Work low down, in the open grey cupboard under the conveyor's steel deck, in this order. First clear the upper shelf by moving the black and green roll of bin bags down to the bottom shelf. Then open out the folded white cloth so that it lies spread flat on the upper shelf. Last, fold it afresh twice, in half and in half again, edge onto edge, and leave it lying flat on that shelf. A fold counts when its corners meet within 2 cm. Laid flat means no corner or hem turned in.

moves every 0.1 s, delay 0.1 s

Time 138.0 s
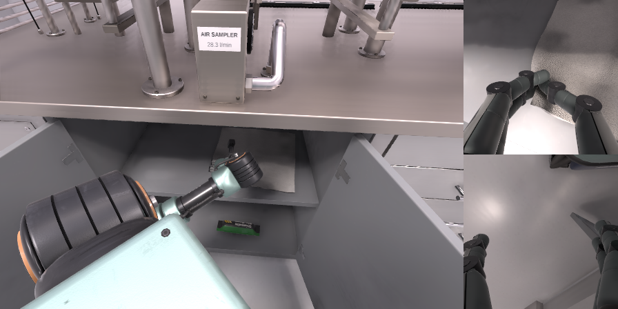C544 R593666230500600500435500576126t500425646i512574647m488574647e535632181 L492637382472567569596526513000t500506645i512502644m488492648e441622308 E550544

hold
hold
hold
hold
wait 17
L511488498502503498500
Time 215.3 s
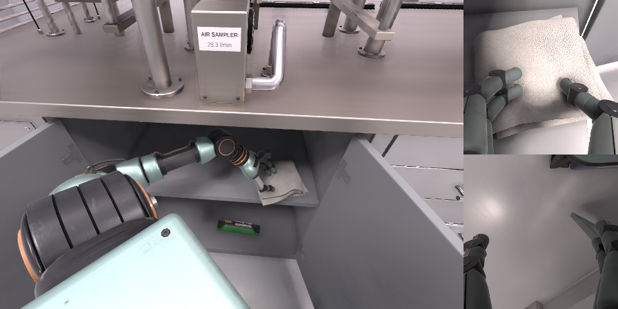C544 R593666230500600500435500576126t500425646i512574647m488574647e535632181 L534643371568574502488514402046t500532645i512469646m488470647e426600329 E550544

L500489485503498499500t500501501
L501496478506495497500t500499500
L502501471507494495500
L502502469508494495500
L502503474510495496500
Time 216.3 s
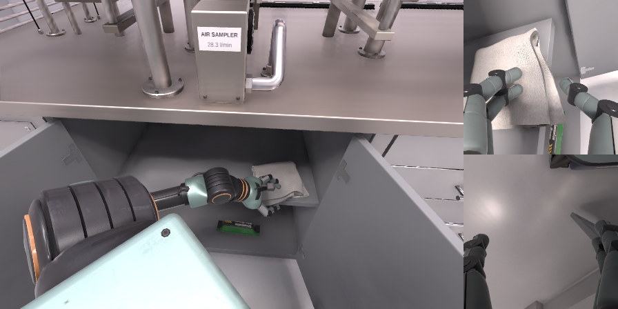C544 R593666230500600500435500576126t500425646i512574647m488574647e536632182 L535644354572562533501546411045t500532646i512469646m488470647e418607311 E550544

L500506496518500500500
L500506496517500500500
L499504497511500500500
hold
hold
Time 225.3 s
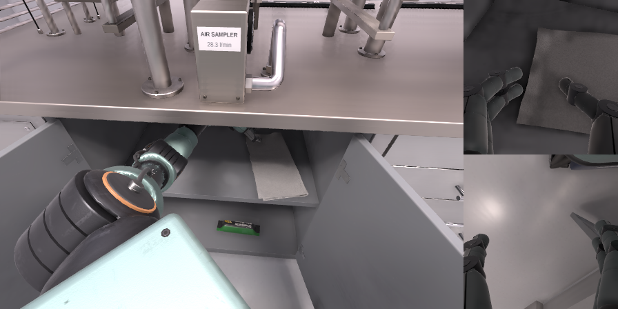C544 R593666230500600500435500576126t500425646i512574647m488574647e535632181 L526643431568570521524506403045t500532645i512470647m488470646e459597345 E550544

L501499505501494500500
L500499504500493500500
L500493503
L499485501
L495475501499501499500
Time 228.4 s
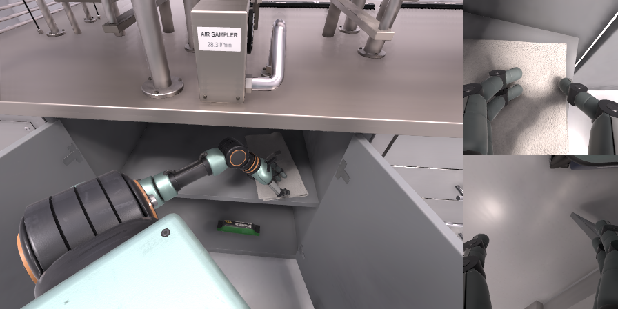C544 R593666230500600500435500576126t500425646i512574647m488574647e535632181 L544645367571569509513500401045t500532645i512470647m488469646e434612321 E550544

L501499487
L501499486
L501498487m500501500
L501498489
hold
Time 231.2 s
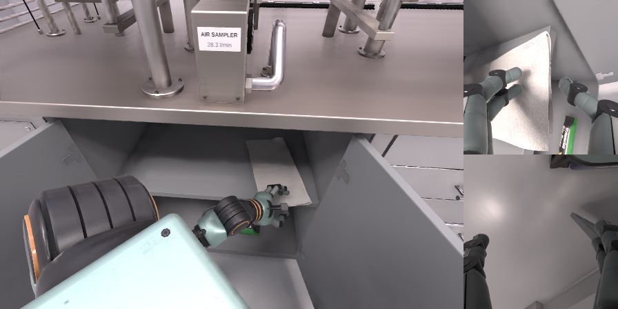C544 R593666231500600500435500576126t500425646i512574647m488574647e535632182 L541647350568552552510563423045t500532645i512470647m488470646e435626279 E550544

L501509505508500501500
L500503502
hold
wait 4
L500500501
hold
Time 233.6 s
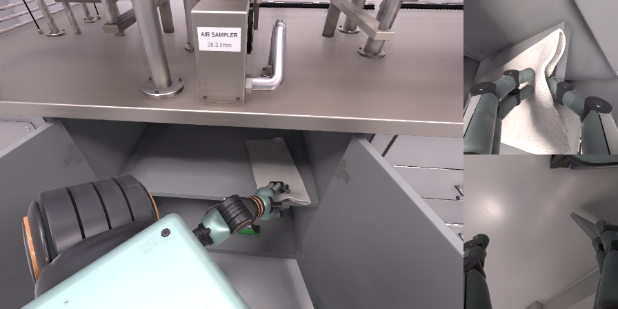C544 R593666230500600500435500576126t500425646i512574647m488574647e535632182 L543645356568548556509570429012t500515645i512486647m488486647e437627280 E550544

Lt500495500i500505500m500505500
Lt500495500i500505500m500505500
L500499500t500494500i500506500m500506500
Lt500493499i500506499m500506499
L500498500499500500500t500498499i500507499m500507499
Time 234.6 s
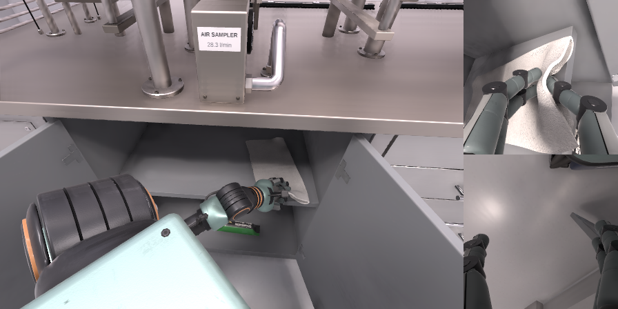C544 R593666230500600500435500576126t500425646i512574647m488574647e535632182 L542642359569552550510562422004t500513647i512493648m488492648e434625290 E550544

L499488512488502497500t500472484i500521489m500522489
L499492508492501498500t500473485
L499496503
Lm500520490
hold
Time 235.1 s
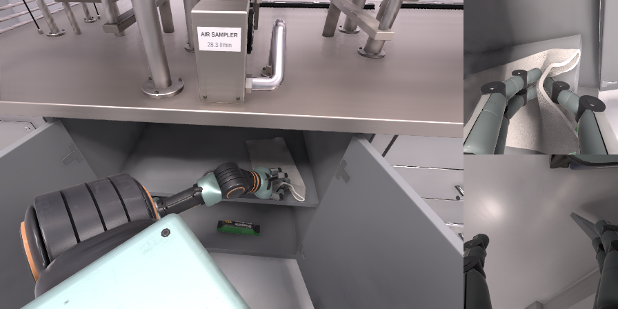C544 R593666230500600500435500576126t500425646i512574647m488574647e535632182 L542638363572556541510549414001t500511647i512493647m488493647e428617308 E550544

L500498501499500499500
L499495507493500498500
L498491515486500497500
L498489519483501496500
L498489520482501495500
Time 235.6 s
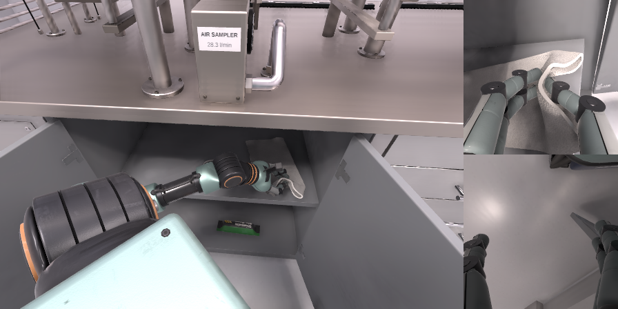C544 R593666230500600500435500576126t500425646i512574647m488574647e535632181 L542636368574559531512534407000t500511647i512494647m488494647e425607320 E550544

L497489521482501496500
L497488522482500496500
L497487524482500496500
L497488525482500496500
L497488526482500495500
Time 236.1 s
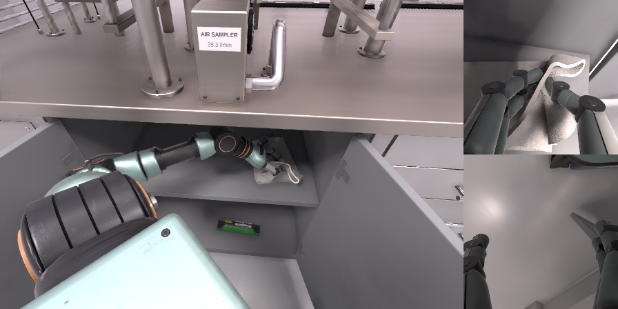C544 R593666230500600500435500576126t500425646i512574647m488574647e535632181 L540631378578561513513506401000t500511647i512494647m488494647e425597331 E550544

L498489523483500495500i500519490
L499492514489500497500
hold
L500498499
hold
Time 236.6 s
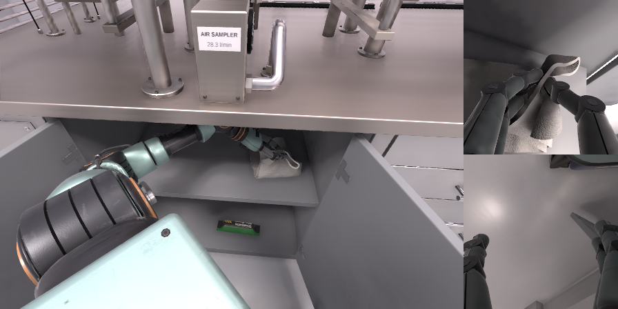C544 R593666230500600500435500576126t500425646i512574647m488574647e535632181 L540628386581558501512485402000t500511647i512495647m488494647e431597335 E550544

hold
hold
hold
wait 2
L498498512498500499500
L497498524496500499500
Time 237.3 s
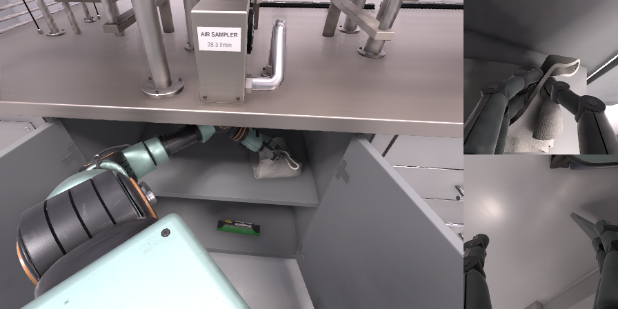C544 R593666230500600500435500576126t500425646i512574647m488574647e535632181 L540628386581558501512485402000t500511647i512495647m488494647e431597335 E550544

L497498529495499498500
L497498527496499499500
L496500527
L497503526501500502500
L497506524505501504500
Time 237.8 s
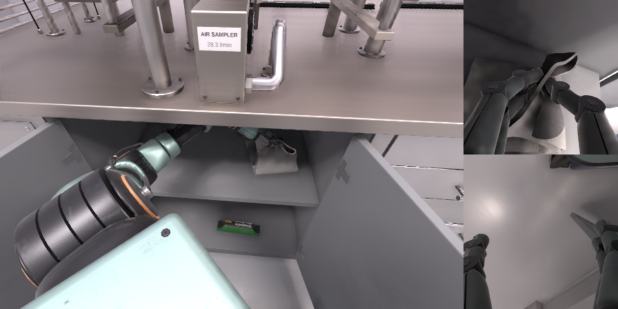C544 R593666230500600500435500576126t500425646i512574647m488574647e535632181 L538628401582557498513479403000t500511647i512495647m488494647e441599339 E550544

L498507522507501505500
L497508521508500506500
L497508520508500506500
L497508519507500505500
L498509518505499504500
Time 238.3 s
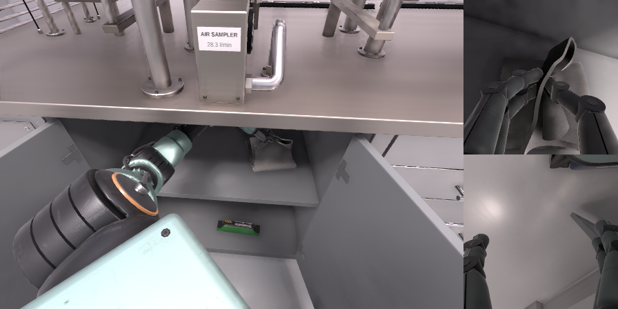C544 R593666230500600500435500576126t500425646i512574647m488574647e535632181 L536633413577564505512492401000t500511647i512495647m488494647e451600341 E550544

L498508516505498503500
L499508513505498503500
L499508510503499503500
L499510509502500503500
L499511508501500503500
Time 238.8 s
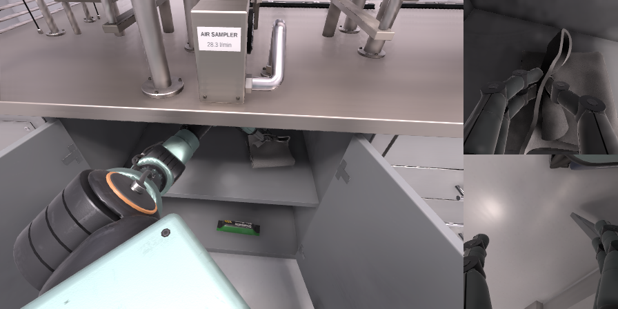C544 R593666230500600500435500576126t500425646i512574647m488574647e535632181 L535639421573568510514500401000t500511647i512494647m488494647e458599343 E550544

L499510506501500503500
L500505503
hold
hold
hold
hold
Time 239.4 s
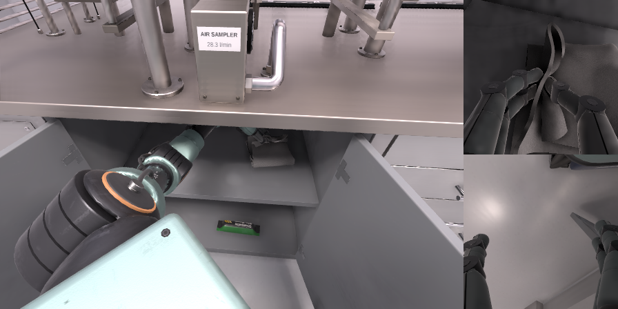C544 R593666230500600500435500576126t500425646i512574647m488574647e535632181 L535642423571570511514501401000t500511647i512494647m488494647e461599344 E550544

hold
hold
L499498499
hold
L500498499
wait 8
Lt500476486i500517491m500517491
Lt500490493i500503496m500504496
Lt500510498i500485499m500485499
Lt500520499i500482500m500478500
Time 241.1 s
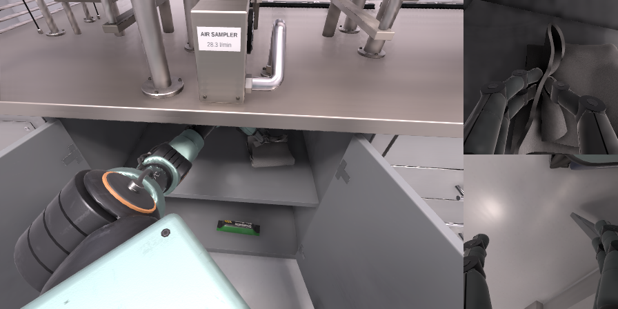C544 R593666230500600500435500576126t500425646i512574647m488574647e535632181 L535642423571570511514501401001t500511646i512493646m488493646e461599344 E550544

Lt500523501i500476501m500476501
Lt500515501i500484501
Lt500505500i500491500m500493500
Li500498500
hold
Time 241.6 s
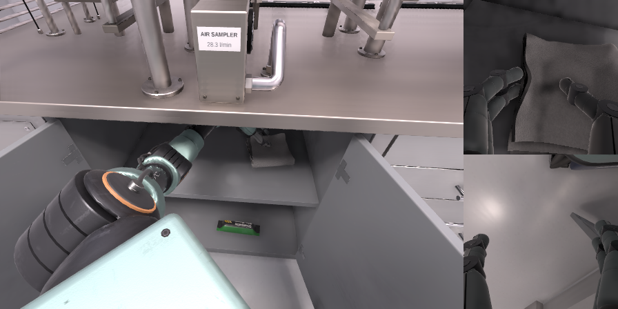C544 R593666230500600500435500576126t500425646i512574647m488574647e535632181 L535642423571570511514501401046t500533646i512470647m488469647e461599344 E550544

hold
L500498500500499500500
L500498502501497500500
L499498504501495500500
L499499506500493500500
L499498506500493500500
L500498505500493500500
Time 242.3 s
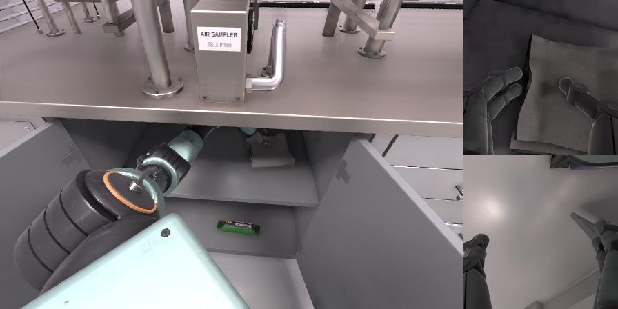C544 R593666230500600500435500576126t500425646i512574647m488574647e535632181 L535642425570570516521501402046t500532645i512470647m488469647e460600343 E550544

L499496504500495500500
L500489502500497500500
L498482501
L493477500
L484478501
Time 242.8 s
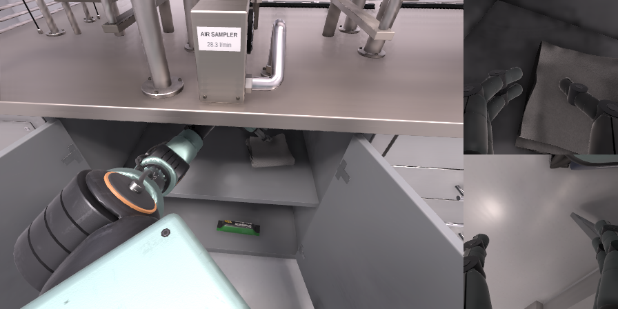C544 R593666230500600500435500576126t500425646i512574647m488574647e535632181 L535638427568570521528501404046t500532645i512470647m488469647e459599343 E550544

L475482502501501498500
L474488502501502498500
L484493501
L495497499500501499500
hold
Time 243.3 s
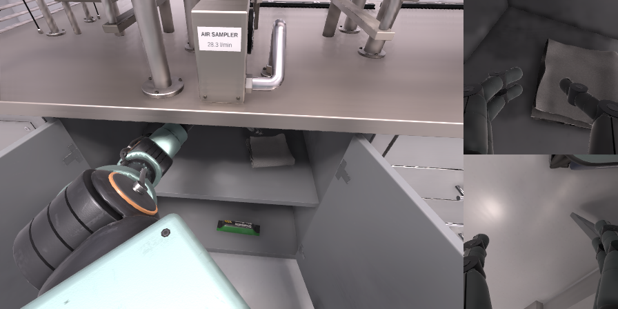C544 R593666230500600500435500576126t500425646i512574647m488574647e536632181 L525631428570569520527502404046t500532645i512470647m488469647e450595344 E550544

hold
L486502499501501496500
L472505498502502491500
L465507498502502488500
L465506498502502488500
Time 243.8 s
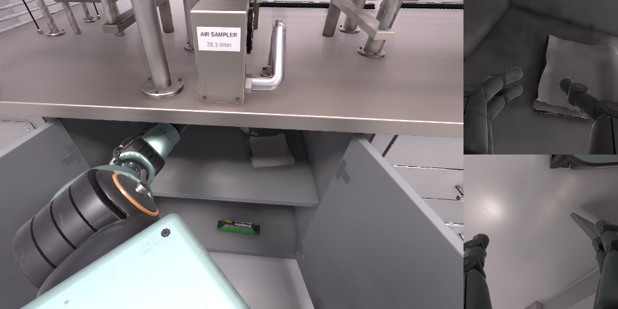C544 R593666230500600500435500576126t500425646i512574647m488574647e535632181 L519632427574564520525501403046t500532645i512470647m488469647e443594343 E550544

L467507498502502488500
L469509498502502488500
L471512498502501488500
L472513499502501489500
L473514498503502489500
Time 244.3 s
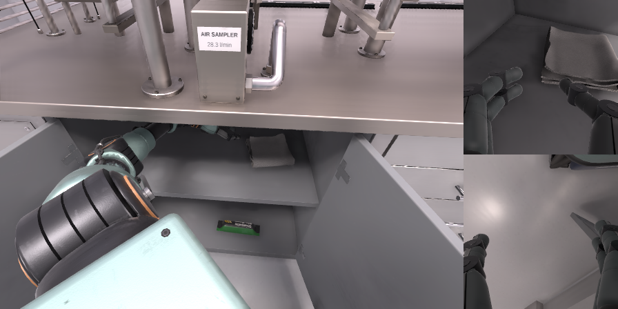C544 R593666230500600500435500576126t500425646i512574647m488574647e536632181 L503637427587546519522499402046t500532645i512470647m488469647e433592340 E550544

L476513498503502489500
L486508498502502493500
hold
L500499499500500500500
hold
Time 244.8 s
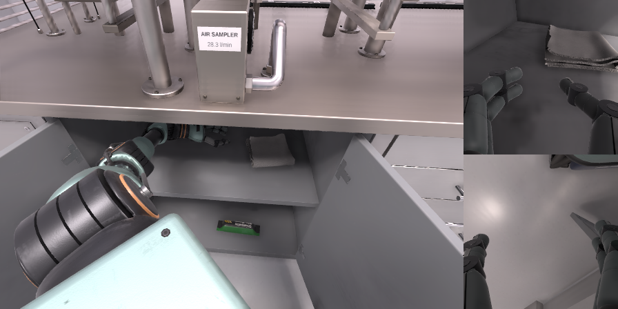C544 R593666230500600500435500576126t500425646i512574647m488574647e536632181 L494642426593532518519500402046t500532645i512470647m488469647e439595341 E550544

hold
L508495500498499507500t500496500i500504500m500504500
L516492501496497514500t500497500i500503500m500503500
L522489500496496517500t500489497i500508498m500509498
L522490500496495517500t500498500i500502500m500502500
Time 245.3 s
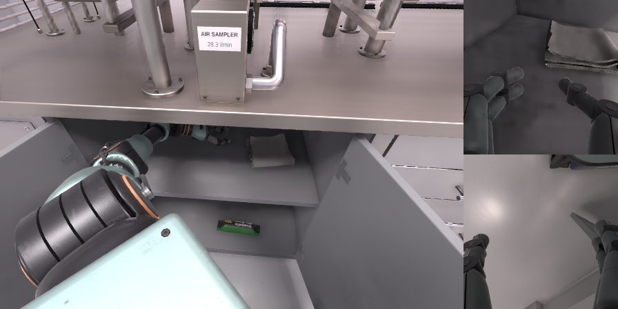C544 R593666230500600500435500576126t500425646i512574647m488574647e536632181 L497641426589542519521499402041t500530645i512472647m488471647e435593340 E550544

L522491500496495517500t500491498i500508499m500508499
L521491500496496516500t500503502i500499501m500499501
L523492499496496514500
L525494499496496514500
L526496499497496513500t500502500
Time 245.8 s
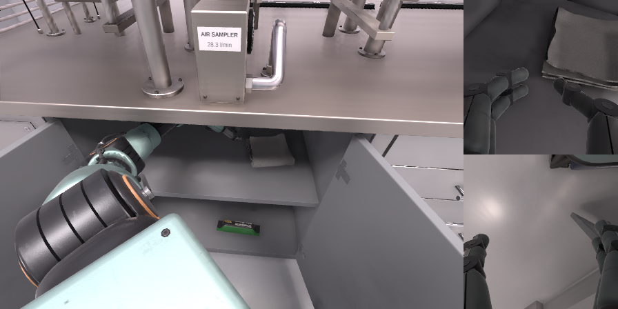C544 R593666230500600500435500576126t500425646i512574647m488574647e535632181 L509638427570568521530499405034t500526646i512475646m488475647e438593342 E550544

L527497499497497512500i500499500
L526498498496497511500
L523499498496497511500
L517502498498497508500
L509505499
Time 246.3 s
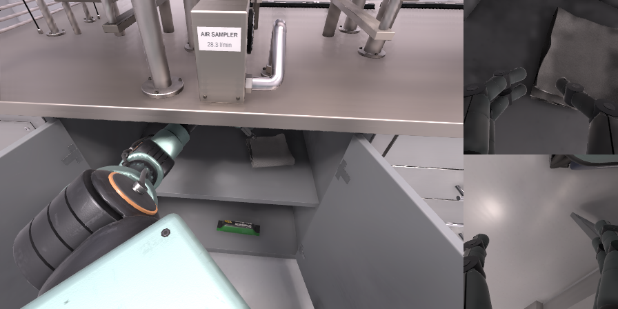C544 R593666230500600500435500576126t500425646i512574647m488574647e535632181 L521638426555581520535499406036t500527645i512474646m488474647e453597344 E550544

L503508499
L501508499
L500505499
hold
L500499499
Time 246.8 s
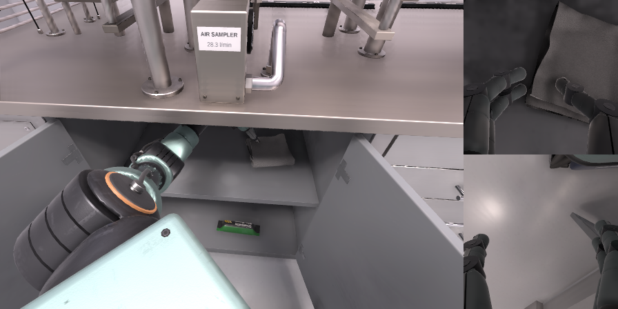C544 R593666230500600500435500576126t500425646i512574647m488574647e535632181 L523642426552583520536500407036t500527645i512474646m488474647e456598344 E550544

hold
Lt500496500i500504500m500504500
Lt500495500i500505500m500505500
Lm500505500
Lt500495500i500505500m500505500
Lt500495500i500505500m500505500
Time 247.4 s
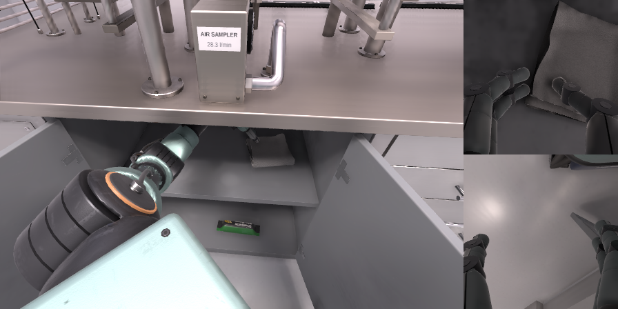C544 R593666230500600500435500576126t500425646i512574647m488574647e535632181 L523642426552583520536500407027t500523645i512479646m488479647e456598344 E550544

Li500505500m500505500
Lt500495500i500505500m500505500
Lt500496500i500505500m500505500
Lt500496500i500505500m500505500
Lt500496500i500505500m500505500
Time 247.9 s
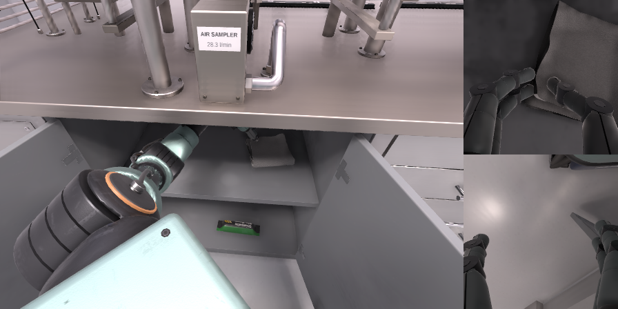C544 R593666230500600500435500576126t500425646i512574647m488574647e535632181 L523642426552583520536500407013t500516645i512486647m488486647e456598344 E550544

Lt500496500i500505500m500505500
Lt500496500i500505500m500506500
Lt500495500i500505500m500506500
Lt500496500i500505500m500506500
Lt500495500i500505500m500506500
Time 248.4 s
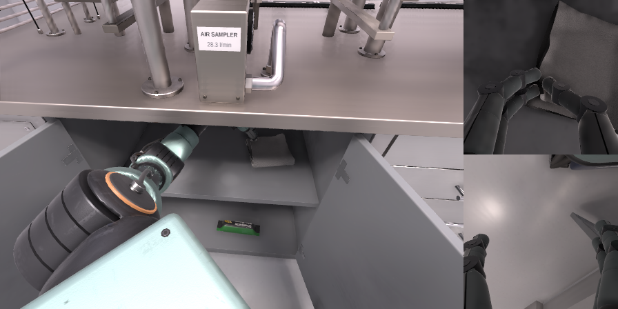C544 R593666230500600500435500576126t500425646i512574647m488574647e535632181 L523642426552583520536500407000t500510646i512493647m488494647e456598344 E550544

Lt500495500i500505500m500506499
Lt500494500i500505500
Lt500497499i500502500m500504498
Lt500489495i500507497m500512495
Lt500480489i500514493m500519491
Lt500474485i500518490m500524488
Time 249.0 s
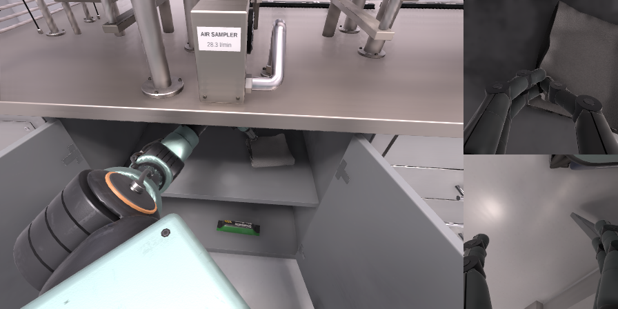C544 R593666230500600500435500576126t500425646i512574647m488574647e535632181 L523642426552583520536500407000t500507646i512499647m488494648e456598344 E550544

hold
Lt500476486
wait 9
L498498500
L496497500
L494496500
L494496500
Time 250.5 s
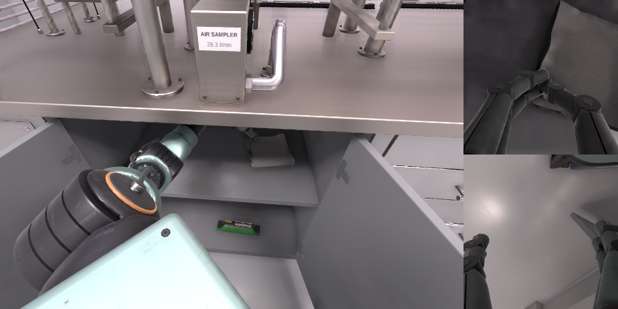C544 R593666230500600500435500576126t500425646i512574647m488574647e535632181 L522642426552583520536500407000t500506646i512502645m488496648e456598344 E550544

L494497500
L495498500
L495498500
L496498499
hold
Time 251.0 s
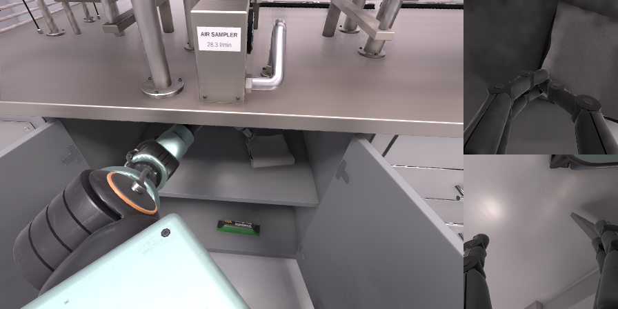C544 R593666230500600500435500576126t500425646i512574647m488574647e535632181 L519641427552583520536500407000t500506646i512502645m488496648e453597344 E550544

L499499499
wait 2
Lt500477486i500514492
Lt500487492i500504496m500512493
Lt500506498i500489500m500493498
Lt500516500i500475502m500481499
Lt500518500i500479501m500478499
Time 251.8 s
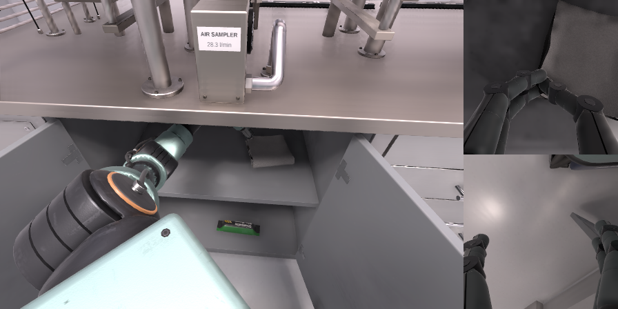C544 R593666230500600500435500576126t500425646i512574647m488574647e535632181 L519641427552583520536500407000t500507644i512497645m488493646e453597344 E550544

Lt500520501i500481501m500481500
Lt500510500m500491500
Lm500497500
hold
Lt500499500
hold
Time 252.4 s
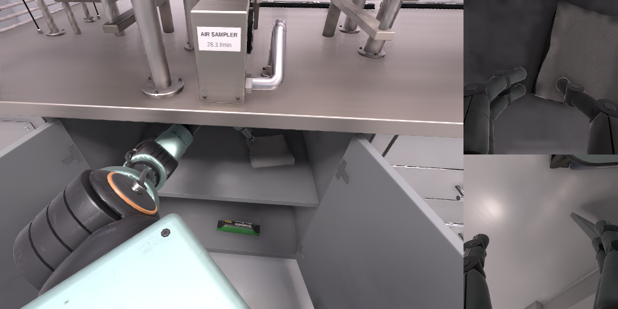C544 R593666230500600500435500576126t500425646i512574647m488574647e535632181 L519641427552583520536500407036t500527645i512474646m488473646e453597344 E550544

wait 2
L500496500
L500494500
L500493499
L500493499
hold
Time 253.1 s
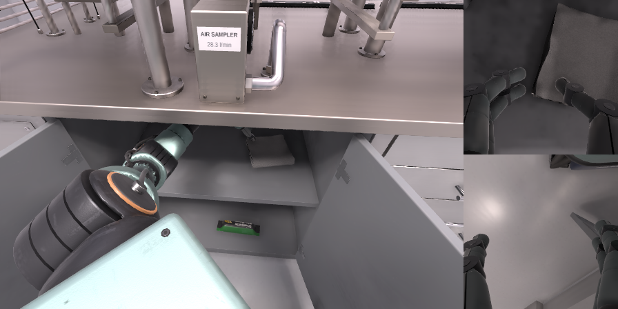C544 R593666230500600500435500576126t500425646i512574647m488574647e535632181 L519639427552583520536500407036t500527645i512474646m488473646e453597344 E550544

hold
hold
L494505504
L489510509
L489509512
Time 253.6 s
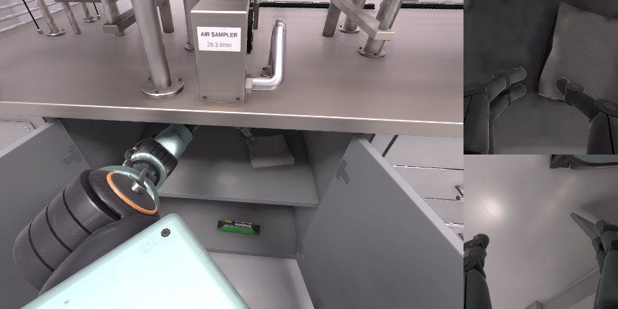C544 R593666230500600500435500576126t500425646i512574647m488574647e535632181 L518641428552583520536500407036t500527645i512474646m488473646e453596345 E550544

L492505511
L495503509
L496503506
L497503504
L498502502
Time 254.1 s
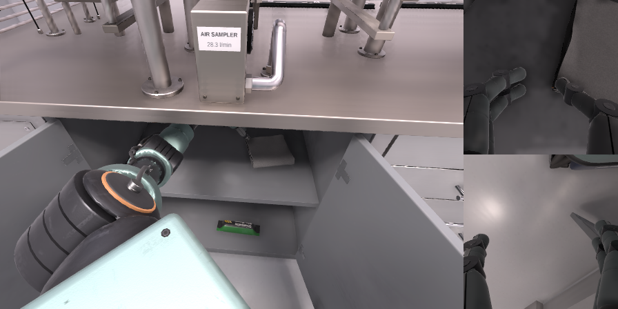C544 R593666230500600500435500576126t500425646i512574647m488574647e535632181 L514644433552583520536500407036t500527645i512474646m488473646e456595346 E550544

L499501500
hold
L500495500
L499491500
L499486499
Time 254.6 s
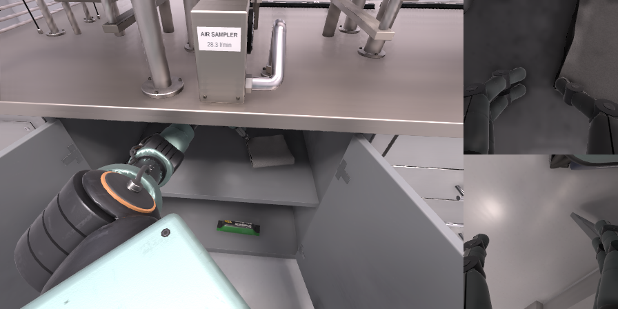C544 R593666230500600500435500576126t500425646i512574647m488574647e535632181 L514644433552583520536500407036t500527645i512474646m488473646e457594347 E550544

L496485498500501499500
L490488495502502493500
L482494492504504487500
L478497490505505484500
L478496490506505483500
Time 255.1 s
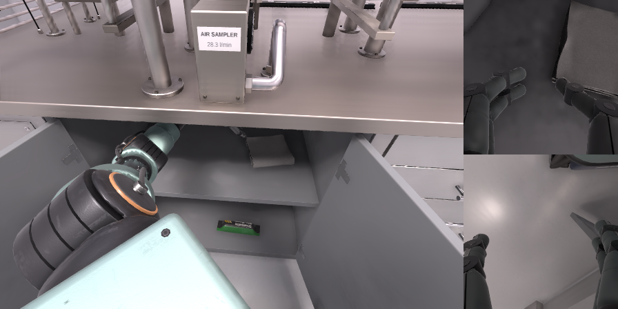C544 R593666230500600500435500576126t500425646i512574647m488574647e535632181 L509639431562575521533499406036t500527645i512474646m488473646e447593345 E550544

L479498491506505482500
L480502493505505482500
L480505494504504482500
L481506495504504482500
L481507495504505482500
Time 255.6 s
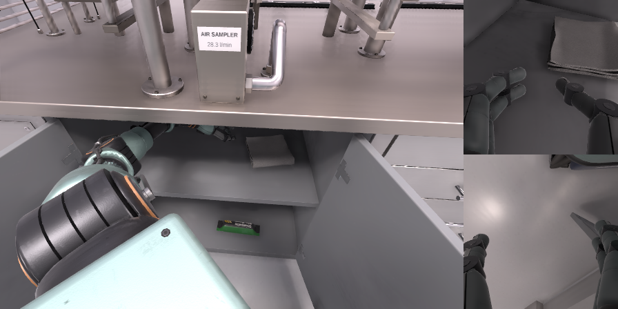C544 R593666230500600500435500576126t500425646i512574647m488574647e536632181 L499640428583551521525499403036t500527645i512474646m488473646e433591340 E550544

L485507495504505483500
L491504496503503489500
hold
hold
hold
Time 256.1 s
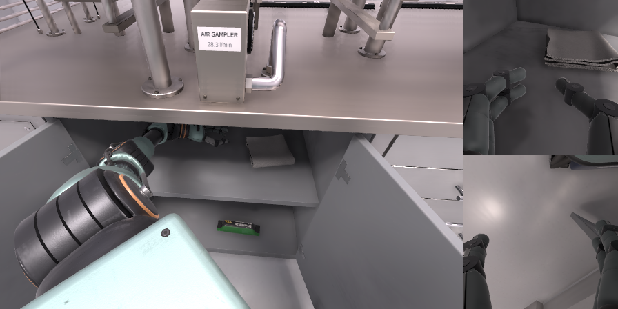C544 R593666230500600500435500576126t500425646i512574647m488574647e536632181 L494642426593533518520499402036t500527645i512474646m488473646e439594341 E550544

L519488506497498507500t500505500i500495500m500496500
L537476512495496513500t500513500i500487500m500487500
L544471508496495516500t500521500i500479500m500479500
L540477498497495515500t500526500i500474500m500474500
L537484483500497511500t500526500i500475500m500475500
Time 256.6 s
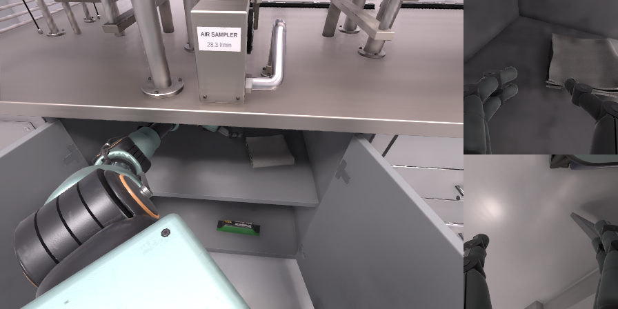C544 R593666230500600500435500576126t500425646i512574647m488574647e535632181 L508635429584550520525498403066t500542646i512459647m488459647e438593342 E550544

L534488469503499508500t500528500i500475500m500475500
L533492457505500507500t500520500i500479500m500479500
L532493452505501506500t500509500
L532494450505502506500t500505499
L531495451504502506500
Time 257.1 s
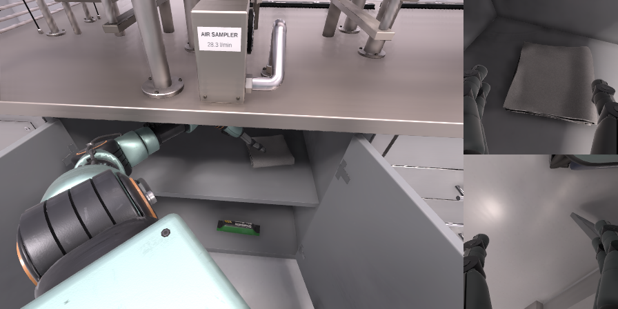C544 R593666230500600500435500576126t500425646i512574647m488574647e535632181 L525631411576560525526508404126t500573646i512426647m488426647e428591338 E550544

L531496450504501507500t500502500
L529497451504501506500
L525499450505504504500
L519504450506507501500
L515508448507510498500
